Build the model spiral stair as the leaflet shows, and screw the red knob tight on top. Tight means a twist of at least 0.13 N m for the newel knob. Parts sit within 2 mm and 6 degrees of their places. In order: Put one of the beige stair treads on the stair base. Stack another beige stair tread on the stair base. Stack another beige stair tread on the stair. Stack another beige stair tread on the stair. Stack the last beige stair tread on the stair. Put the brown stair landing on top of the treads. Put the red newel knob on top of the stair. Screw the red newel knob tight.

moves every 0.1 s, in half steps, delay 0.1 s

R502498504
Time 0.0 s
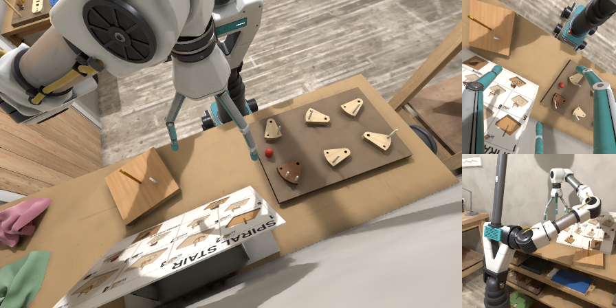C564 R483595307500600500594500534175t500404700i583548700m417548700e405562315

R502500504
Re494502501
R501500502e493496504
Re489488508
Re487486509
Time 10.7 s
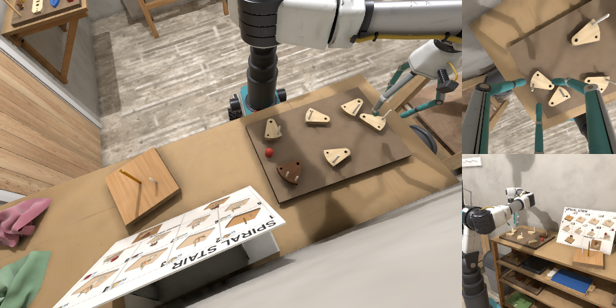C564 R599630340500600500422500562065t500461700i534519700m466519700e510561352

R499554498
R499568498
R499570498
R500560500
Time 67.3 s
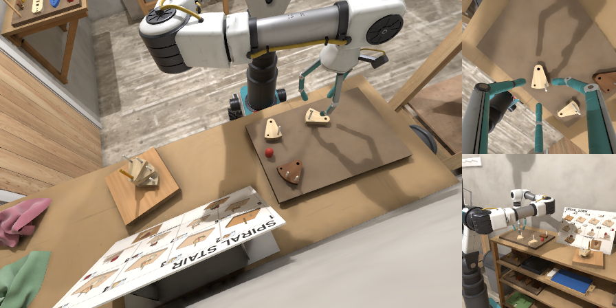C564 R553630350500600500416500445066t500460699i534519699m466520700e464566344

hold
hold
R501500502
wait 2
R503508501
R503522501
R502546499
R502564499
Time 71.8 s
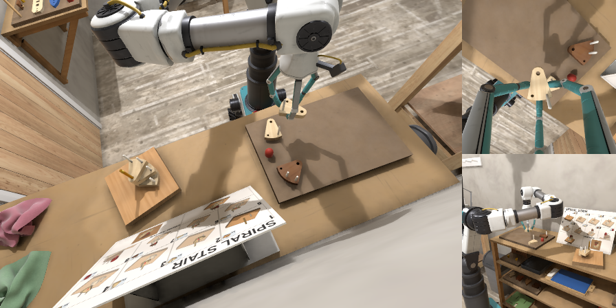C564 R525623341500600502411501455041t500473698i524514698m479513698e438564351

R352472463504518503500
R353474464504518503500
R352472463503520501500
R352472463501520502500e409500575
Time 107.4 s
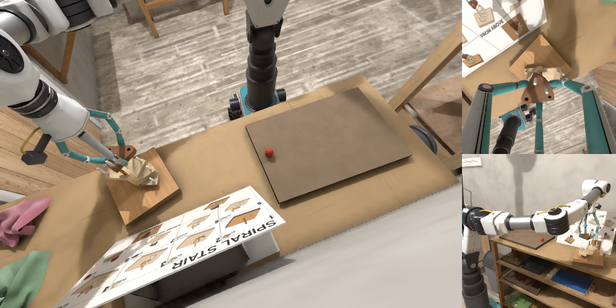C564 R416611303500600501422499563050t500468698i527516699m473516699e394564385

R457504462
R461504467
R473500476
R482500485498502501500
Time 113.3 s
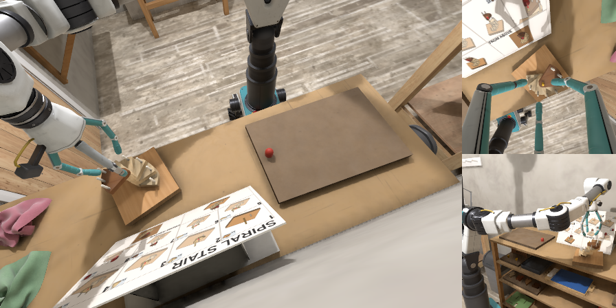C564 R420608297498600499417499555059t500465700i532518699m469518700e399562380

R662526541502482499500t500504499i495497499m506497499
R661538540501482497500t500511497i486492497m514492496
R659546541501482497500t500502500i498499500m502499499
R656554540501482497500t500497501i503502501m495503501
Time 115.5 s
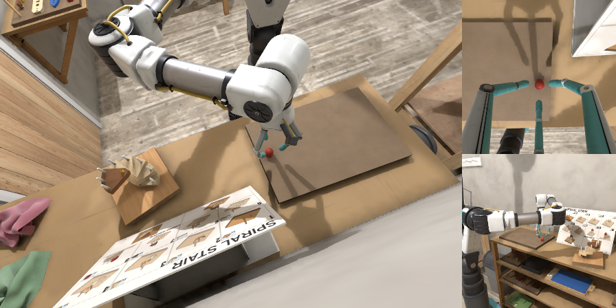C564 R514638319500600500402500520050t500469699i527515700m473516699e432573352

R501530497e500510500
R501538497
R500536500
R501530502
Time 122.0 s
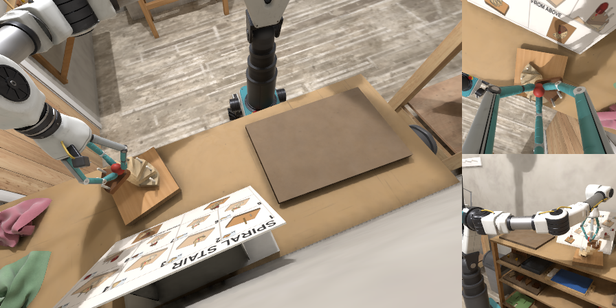C564 R414618297500600500403500474019t500484698i514508699m486508698e396566383

hold
hold
R501500502500550500500
R501500502500600500500m529482486
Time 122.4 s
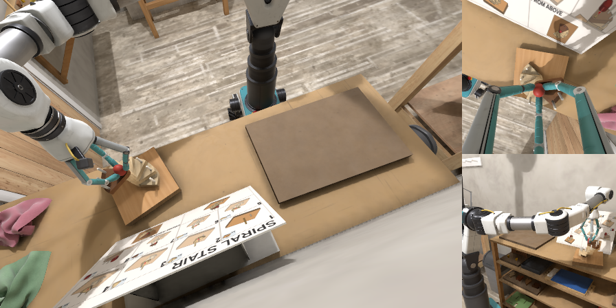C564 R414620298500600500403500474019t500484698i514508698m486508698e395567383

R501500502500638500500
R501500502500650500500
R501500502500654500500
R501500502500656500500e503500496
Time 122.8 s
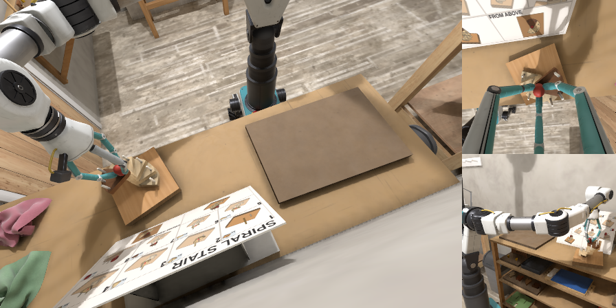C564 R414620298500600500407500538019t500484698i514507698m486508698e395567383

R501500502500658500500
R501500502500658500500
R501500502500658500500
R501500502500658500500
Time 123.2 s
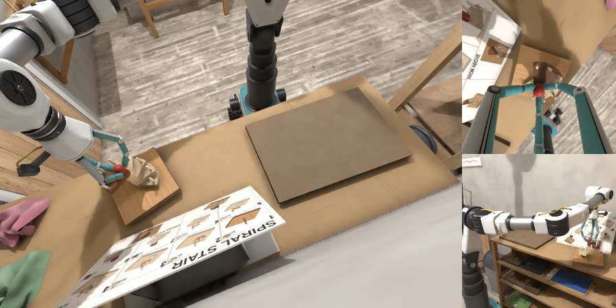C564 R414620298500600500472500596019t500484698i514508698m486508698e395567383

R501500502500658500500
R501500502500658500500e501498497
R501500502500656500500t500521493i469483485m528480486
R501500502500656500500
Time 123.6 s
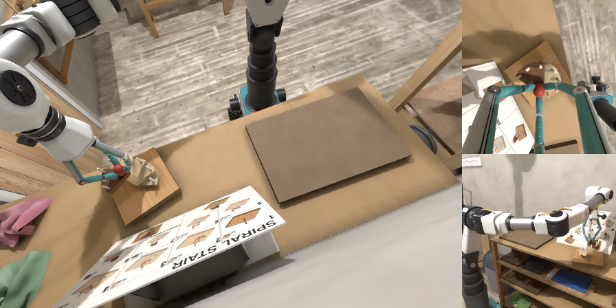C564 R414620298500600500558500582019t500484698i514508698m486509698e395568383

R501500502500658500500
R501500502500658500500
R501500502500658500500
R501500502500654500500
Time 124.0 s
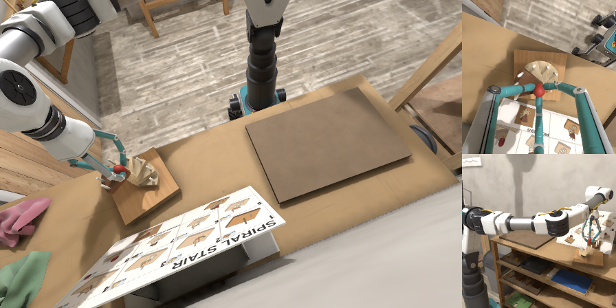C564 R414620298500600500600500506019t500484698i514508698m486508698e395568383

R501500502500642500500e500498500
R501500502500624500500t500516495i477487490m521486491
R501500502500584500500t500505498i492496497m507495497
Rt500499500i500501500m499500500
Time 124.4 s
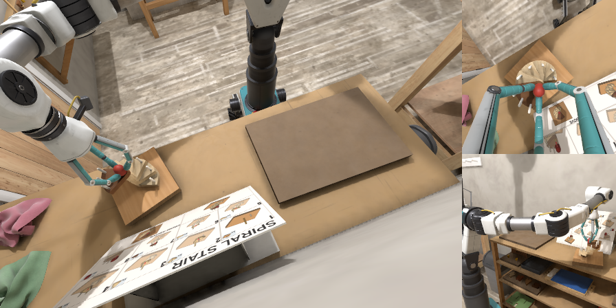C564 R414620297500600500572500431019t500484698i514508698m486508698e395567383

R501500502500518500500t500499500i501501500m499501500
R502500504t500499500i501501500m498501500
Rt500498500i501501500m498501500
Rt500498500i501501500
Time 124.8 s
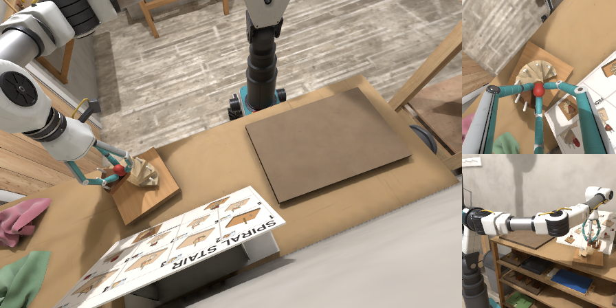C564 R414620297500600500557500418024t500481698i516509699m485509698e395567383

hold
R502496504500490500500i502501500m498501500
R502496504500452500500t500499500i502501500
R502496504500406500500t500498501m498501501
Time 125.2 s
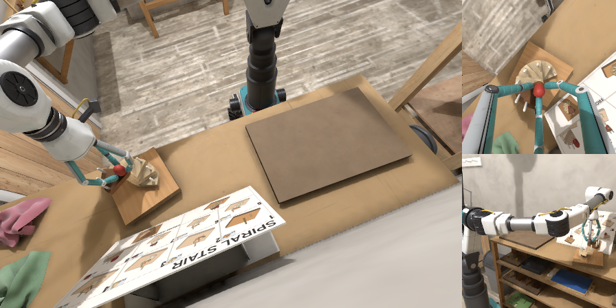C564 R414620298500600500560500420029t500479698i518510699m482510699e395567383

R501496502500372500500t500498501i501501500m498501501
R503496501500358500500
R504496503500352500500t500499500i501501500
R504496503500350500500
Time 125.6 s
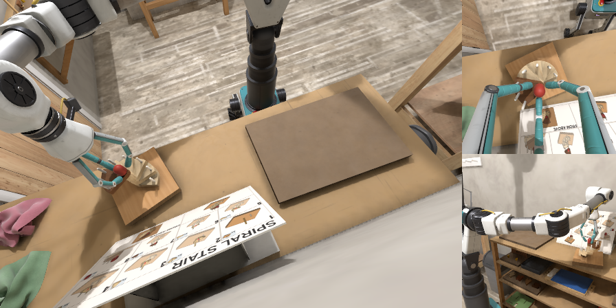C564 R414620297500600500597500477033t500477699i519511699m480511699e395568383

R502496504498350501500e500498500
R502496504498350501500
R502496504498350501500
R502496504500350500500
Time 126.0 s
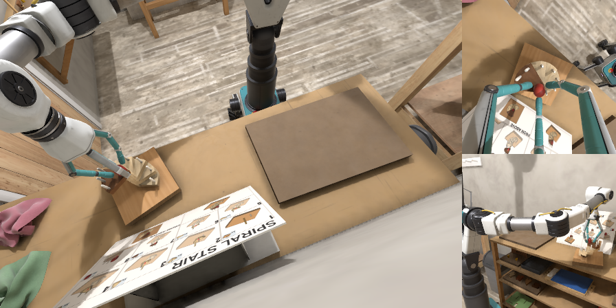C564 R414620297500600500581500558034t500477699i520512699m480511699e395567383

R501496502500350500500
R501496502500350500500
R502496504498350501500e500496500
R502496504498350501500
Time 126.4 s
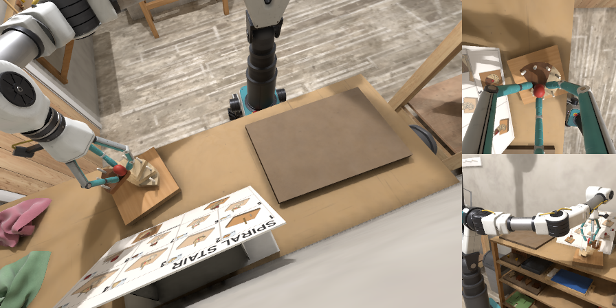C564 R414620297500600500509500600034t500477699i520512699m480511699e395568383

R502496504500350500500
R502496504500352500500
R503496501500352500500
R504496503500350500500
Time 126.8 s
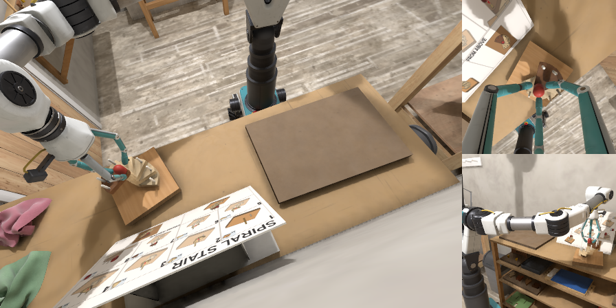C564 R414620298500600500431500572034t500477699i520512699m480511699e395567383

R502496504500350500500
R502496504500350500500e503496496
R502496504500350500500
R502496504500358500500
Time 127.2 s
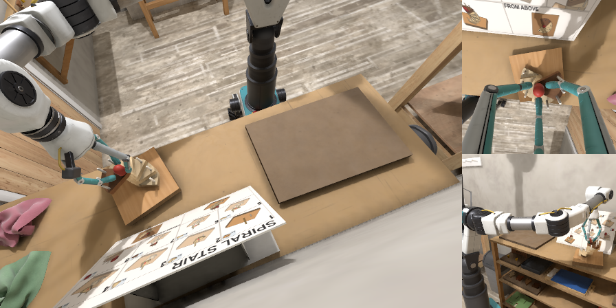C564 R414620297500600500400500495034t500477699i520512699m480511699e395567383

R502496504500398500500
R501498502500444500500
hold
hold
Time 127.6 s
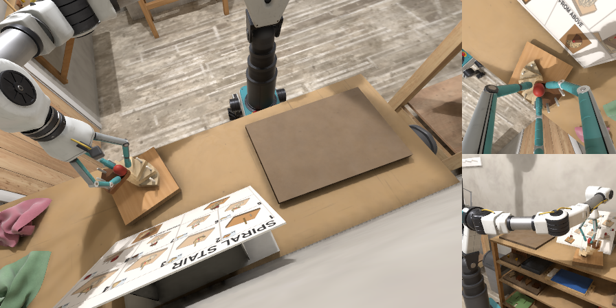C564 R414620298500600500417500444034t500477699i520512699m480511699e395567383

R504496503500498500500
hold
hold
Rt500504500i497498500m504498500
hold
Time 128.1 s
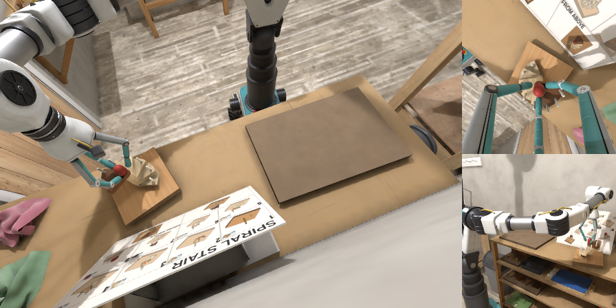C564 R414620298500600500418500443034t500477699i520512699m480511699e395567383

Rt500504500i497498500m504498500
Rt500504500i497498500m504497500
Rt500504500i497498500
Rt500499501i497498501m501500500
R501498502500526500500t500503499i497498499m505497498
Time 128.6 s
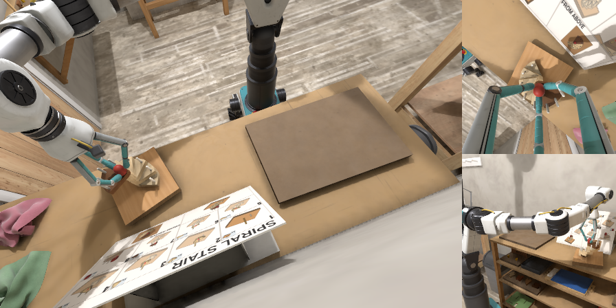C564 R414619298500600500418500443023t500482700i516509699m485509700e395567383

R501502502500574500500t500509497i489494496m513493495
R502504504500618500500t500512496i486492494m516491494
R502502504498644501500i486494495
R502500504498654501500t500511496i486493494m515490494e498500501
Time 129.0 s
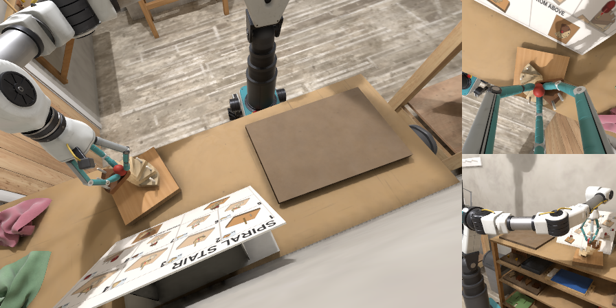C564 R414620298500600500402500482020t500483699i515508699m487509699e396567383

R503500501500656500500t500513496i483492494m516488493
R503500501500656500500t500514495i481491493m518487492
R503500501500658500500t500515495i480491492m519486492
R501500502500658500500t500514495i480490492
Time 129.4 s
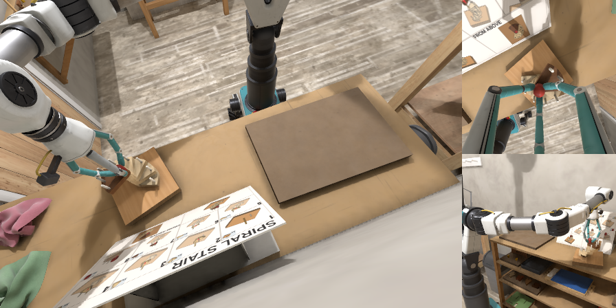C564 R414620298500600500424500565020t500484698i514508699m487509699e395567383

R501500502500658500500
R501500502500656500500
R501500502501656502500e501498502
R503500501501658502500
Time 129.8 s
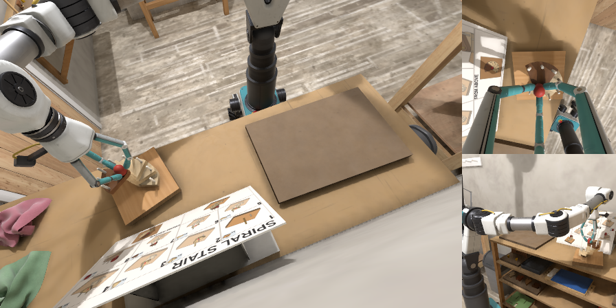C564 R414620297500600500503500600020t500484698i514508699m487509699e395568383

R503500501501658502500
R503500501500658500500
R501500502498658501500
R501500502498658501500
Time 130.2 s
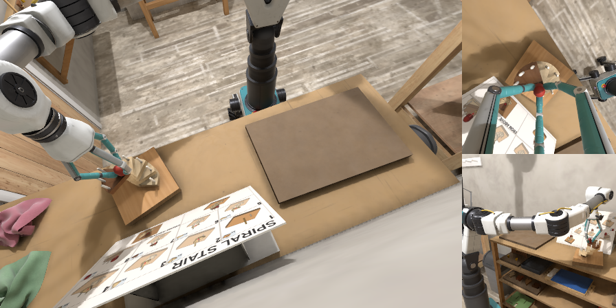C564 R414620297500600500580500559020t500484698i515508699m487509699e396567383

R501500502500658500500
R501500502500656500500i479491493
R501500502500656500500e503498494
R501500502500644500500
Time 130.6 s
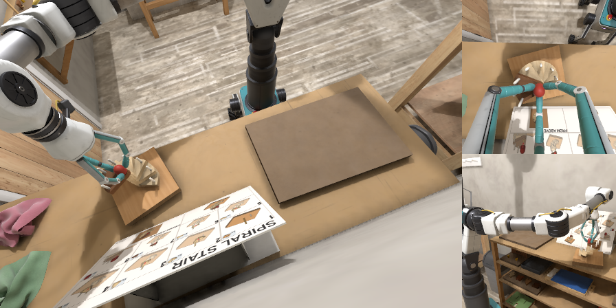C564 R414620297500600500597500474020t500484698i515508699m487509699e395568383

R501500502500620500500
R501500502500584500500t500507498i489496496m510493496
R501500502500548500500t500501500i501500500m501500500
Rt500499500m499501500
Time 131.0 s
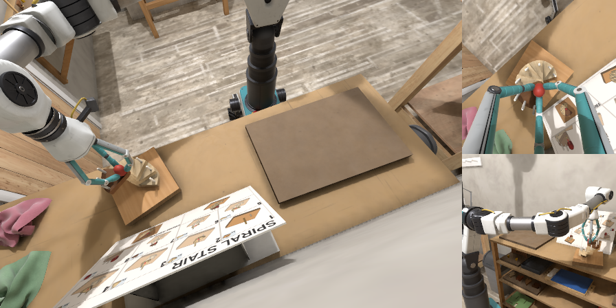C564 R414620297500600500562500421020t500483698i515508699m487509699e395568383

Rt500499500i501501500
Rt500498500i501501500m498501500
Rt500498500i502502500m498501500
Rt500497500m497501500
Rt500499500i502501500m497501500
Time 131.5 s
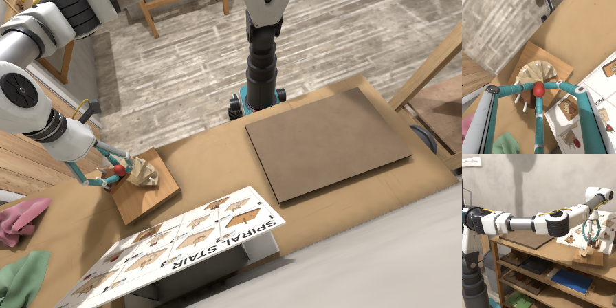C564 R414621297500600500557500418028t500480699i518510699m484511699e395568383

Rt500498500i501501500m497501500
Ri501501500
R504496503500474500500m498500500
R504496503500428500500t500499500
R504496503500388500500t500499501
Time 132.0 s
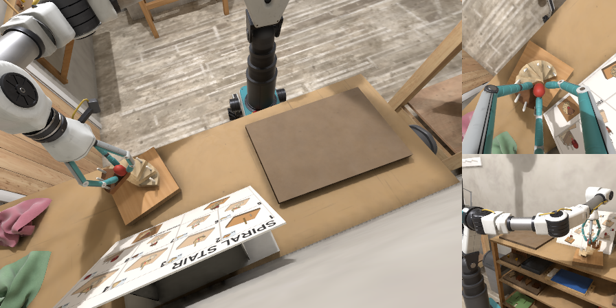C564 R414621297500600500563500423033t500478699i520511699m480511699e395568383

R502496504500364500500
R501496502500354500500
R501494502500350500500e502496499
R501494502498350501500
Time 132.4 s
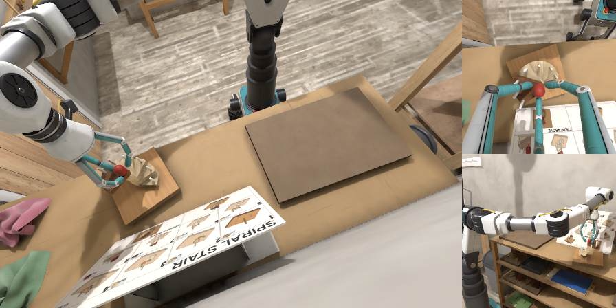C564 R414620297500600500599500487034t500477700i520511699m480511699e395568383

R502494504498350501500
R502496504500350500500
R502496504500350500500
R504498503500350500500
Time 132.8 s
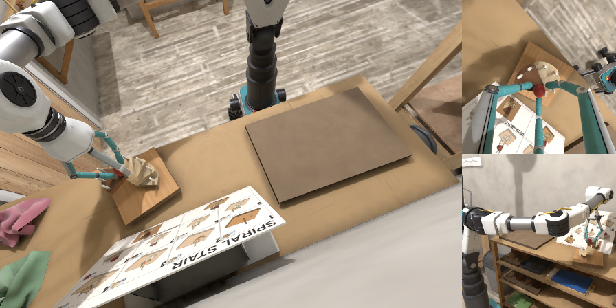C564 R414620297500600500574500567034t500477700i520511699m480511699e395567383

R504496503500350500500
R502496504500350500500e502496499
R502496504500350500500
R501496502500350500500
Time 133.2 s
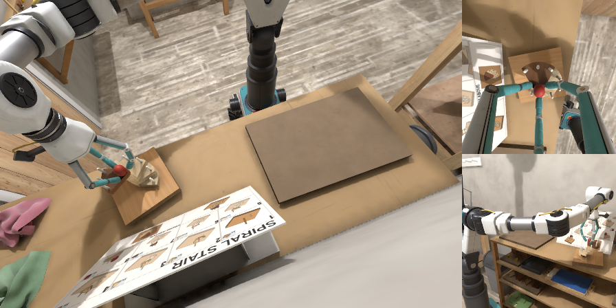C564 R414620297500600501498499600034t500477700i520511699m480511699e396567383

R502496504500350500500
R501496502499350498500
R502496504499350498500
R502496504499352498500
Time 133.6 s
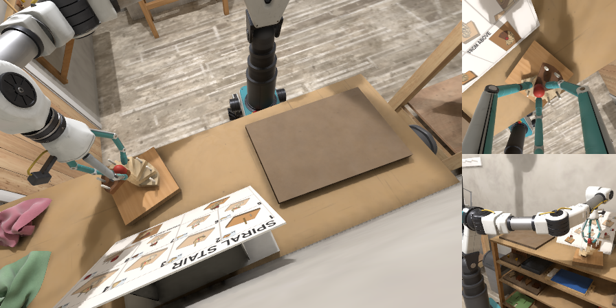C564 R414620297500600500423500564034t500477700i520511699m480511699e396567383

R502496504498352501500
R504496503498350501500e500496500
R504494503500350500500
R502494504500376500500
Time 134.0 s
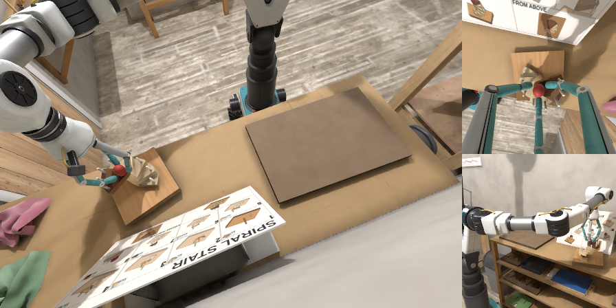C564 R414620297500600500401500484034t500477700i520511699m480511699e395567383

R501496502500422500500
R501498502500462500500
hold
hold
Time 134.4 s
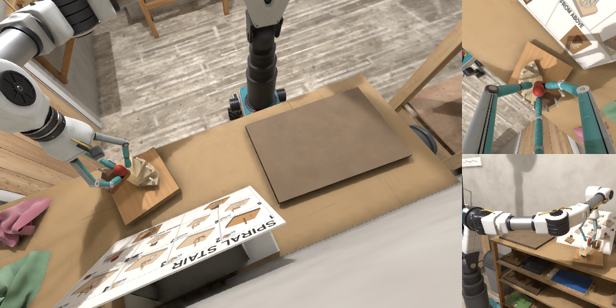C564 R414620297500600500418500443034t500477700i520511699m480511699e395567383

hold
R502496504t500503500i498499500m502499500
Rt500505500i496498500m504498500
Rt500505500
Rt500505500i496498500m504498500
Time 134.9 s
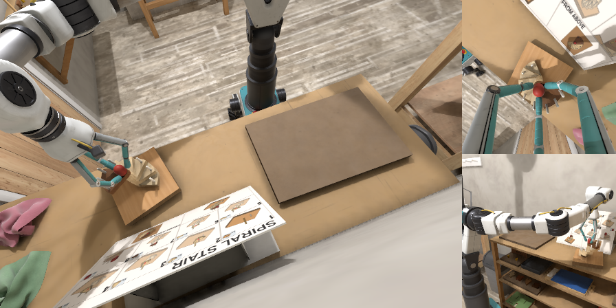C564 R414620297500600500418500442027t500480700i517510699m482510699e395567383

Rt500501499i497498500m504498500
Rt500502499i499499500m501500500
Rt500508497i492495497m508495497
Rt500515496i485491494m515491494
R501496502500508500500t500518494i480489492m520488492
R501498502500550500500i481489492
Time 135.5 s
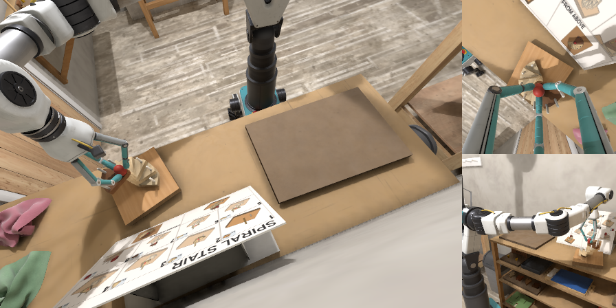C564 R414620297500600500418500443020t500483699i514508699m486508699e395567383

R501502502500598500500
R501502502500634500500m518489492
R501502502500650500500t500516495
R501500502500656500500e500500500
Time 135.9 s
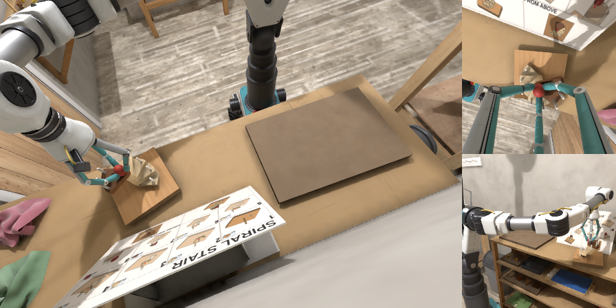C564 R414620297500600500400500493020t500484699i514508698m486508699e395567383

R501500502501656502500
R501500502501658502500
R502500504501658502500
R502500504498658501500
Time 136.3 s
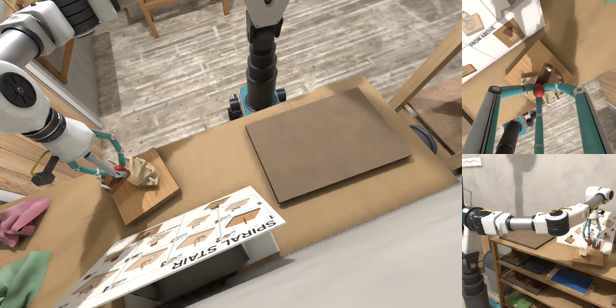C564 R414620297500600500432500573020t500484699i513508698m486509699e396567383

R502500504498656501500t500515495m518487492
R502500504500656500500
R502500504500656500500e503498494
R501500502500658500500
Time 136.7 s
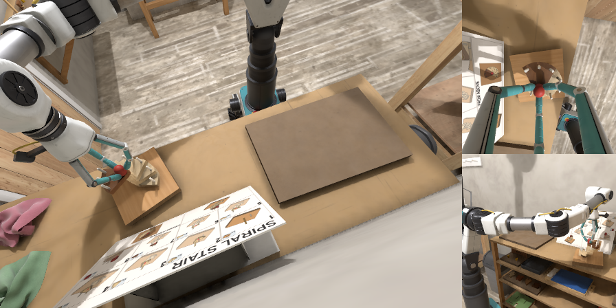C564 R414620298500600500515500599020t500484699i513508698m486508699e395568383

R504500503500658500500
R504500503500658500500
R503500501500658500500
R503500501500658500500
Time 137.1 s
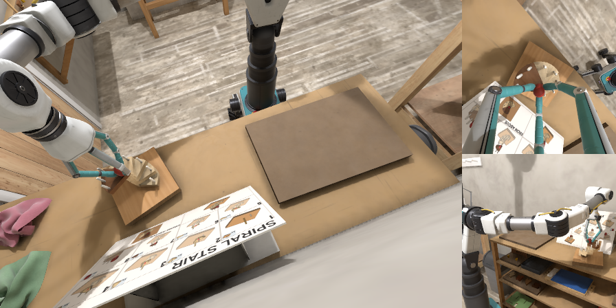C564 R414620298500600500587500550020t500484699i514508698m486508699e395567383

R503500501500656500500e503500494
R501500502500656500500
R501500502500652500500
R501500502500632500500
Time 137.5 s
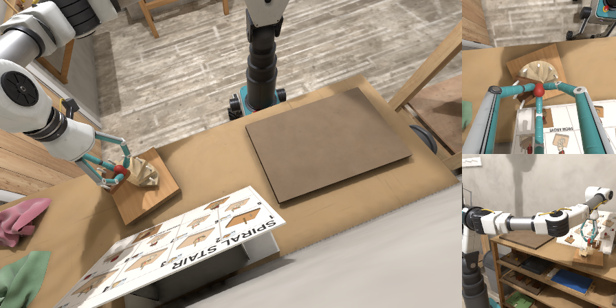C564 R414620298500600500593500464020t500484699i514508699m486508698e395568383

R501500502500604500500t500511497i485492495m513490495
R501500502500566500500t500504499i495497499m505497499
Rt500499500i501500500m499500500
Rt500499500i501501500m499501500
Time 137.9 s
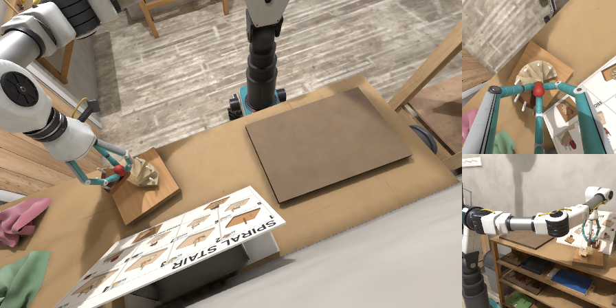C564 R414620298500600500560500420021t500483699i515508699m486509699e395568383

Rt500498500i501501500m498501500
Rt500498500i501501500m498501500
Rt500497500i502502500m497501500
hold
R504496503
Rt500499500i501501500m499501500
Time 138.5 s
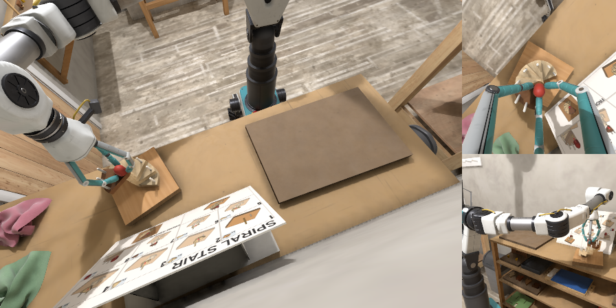C564 R414621297500600500558500418030t500479699i519511699m482511699e395568383

R504496503500492500500t500499500i501501500m498501500
R502496504500452500500t500499500
R502496504500408500500t500499500i501500500
R502496504500374500500e500496500
R502496504500358500500
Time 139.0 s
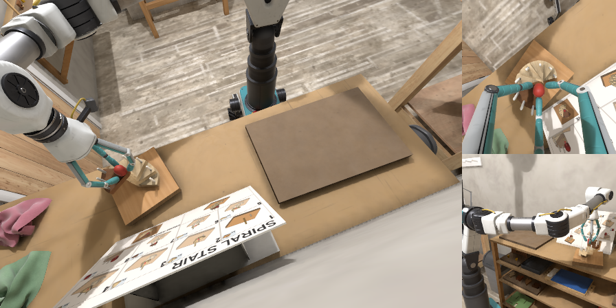C564 R414621297500600500574500433033t500477699i520512699m480512699e395568383

R501496502500352500500
R503496501500350500500
R502496504500350500500
R504496503500350500500
